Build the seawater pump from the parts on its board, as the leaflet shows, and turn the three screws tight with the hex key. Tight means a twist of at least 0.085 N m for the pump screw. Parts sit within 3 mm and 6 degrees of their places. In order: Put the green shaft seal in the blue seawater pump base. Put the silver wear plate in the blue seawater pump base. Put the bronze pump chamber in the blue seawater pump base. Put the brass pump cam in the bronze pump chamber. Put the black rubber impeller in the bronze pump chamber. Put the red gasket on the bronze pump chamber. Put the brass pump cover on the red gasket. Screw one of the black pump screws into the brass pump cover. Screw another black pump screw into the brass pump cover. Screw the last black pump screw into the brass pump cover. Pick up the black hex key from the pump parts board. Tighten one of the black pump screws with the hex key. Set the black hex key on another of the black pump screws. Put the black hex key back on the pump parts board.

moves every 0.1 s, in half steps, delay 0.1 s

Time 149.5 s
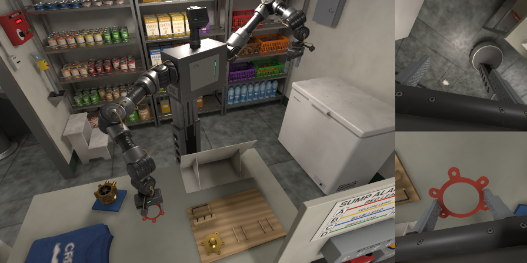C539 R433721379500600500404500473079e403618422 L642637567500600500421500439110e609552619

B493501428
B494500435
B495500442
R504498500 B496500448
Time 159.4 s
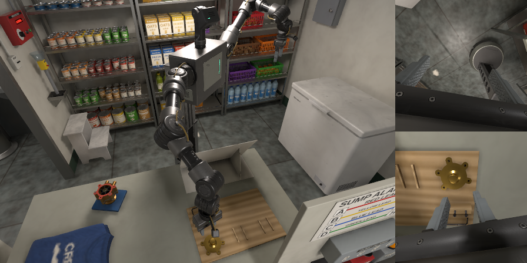C539 R505721356499600500415499448044e471621398 L633638622500600500449500414110e584552659

R493502499 L498498496
R493500499
L499498498
hold
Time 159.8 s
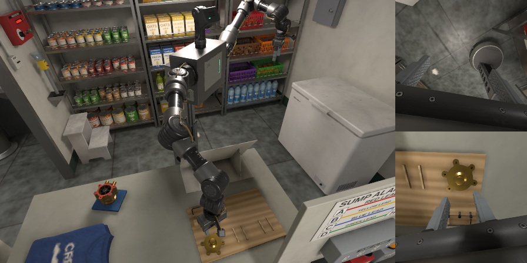C539 R506721356500600500415500447044e472621398 L632637623500600500450500414110e583552659

hold
hold
hold
hold
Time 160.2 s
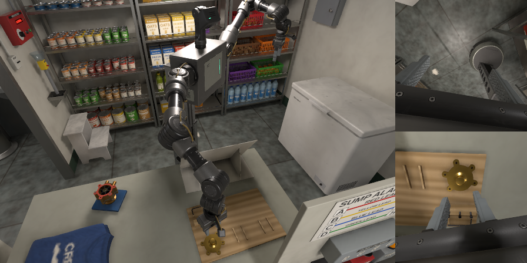C539 R506721356500600500415500447044e472621398 L633637623500600500449500414110e583552659

hold
hold
L500500500
R500502500
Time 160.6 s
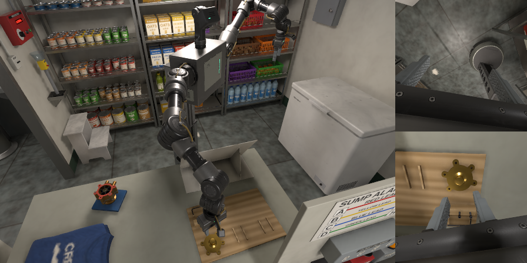C539 R506721356500600500415500447044e472621398 L633637623500600500449500414110e583552659

R500510500
R502524499
R504540498
R504558498
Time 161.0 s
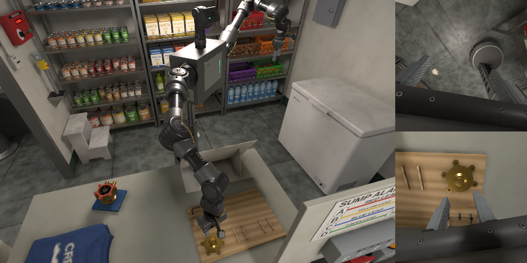C539 R506724356500600500415500447044e473622398 L632637623500600500449500414110e583552659

R506576498
R504584498
R502576499
R500562500
